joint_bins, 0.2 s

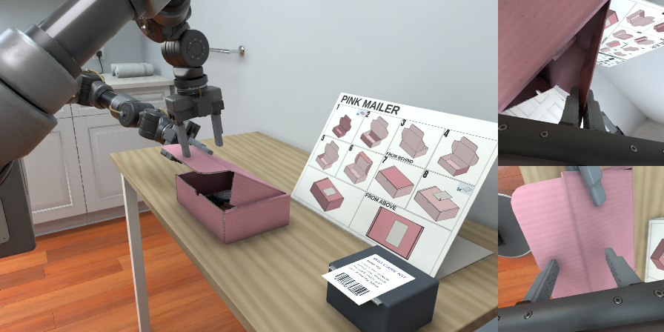R joints 132 1 -114 104 -59 27 -79, 478 -13 178, 14 1 -99, 99 5 14, 70. L joints 82 51 -102 120 1 0 16, 519 68 129, 32 -93 -20, 52 -1 85, 8. Torso joints 605. Base. Camera 150 -774 425, 48 81 -34, 86 -51 0

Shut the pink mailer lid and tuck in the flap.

127 127 128 137 129 111 136 162 128 128 128 128 128 128 128 12 128 128 128 128
